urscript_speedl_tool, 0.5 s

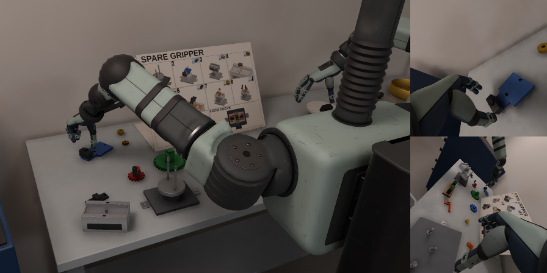R 355 502 1105, 0 100 0, -100 0 -3, 81, tips 13 -10 103, 18 89 104, 3 90 105, -11 90 102. L -313 639 1026, 1 100 1, 87 0 -49, 54, tips 13 -6 105, 20 -73 105, 5 -73 105, -8 -34 56. Base. Camera 1520, 3 51 86, 100 -6 0

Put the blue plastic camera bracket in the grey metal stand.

speedl(in_tool([0.000, 0.000, 0.000, 0.00, 0.00, 0.00]), a=5) # right
rq_move(0) # right
set_thumb([0.000, 0.000, 0.000]) # right
set_index([0.000, 0.000, 0.000]) # right
set_middle([0.000, 0.000, 0.000]) # right
set_ring([0.000, 0.000, 0.000]) # right
speedl(in_tool([0.001, -0.001, 0.061, 0.01, 0.00, 0.00]), a=5) # left
rq_move(86) # left
set_thumb([0.000, 0.000, 0.000]) # left
set_index([0.000, 0.000, 0.000]) # left
set_middle([0.000, 0.000, 0.000]) # left
set_ring([0.000, 0.000, 0.000]) # left
set_base([0.000, 0.000, 0.000])
